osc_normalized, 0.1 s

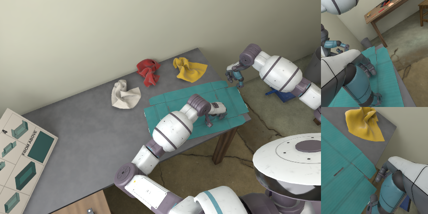R 784 -273 778, -42 -6 -90, 89 13 -43, 24, tips 24 27 133, 25 89 135, 8 55 93. L 617 -76 763, 1 0 -100, -24 97 0, 57, tips 20 -19 153, 30 -95 154, 6 -98 154. Base. Camera 47 354 2007, 51 -12 -85, -29 -96 -4

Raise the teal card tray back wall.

[0.000, 0.000, 0.000, 0.000, 0.000, 0.000, 0.60, 0.000, 0.000, 0.000, 0.000, 0.000, 0.000, 0.000, 0.000, 0.000, -0.012, -0.018, -0.003, -0.001, -0.004, 0.004, 0.00, 0.000, 0.000, 0.000, 0.000, 0.000, 0.000, 0.000, 0.000, 0.000, 0.000, 0.000, 0.000]
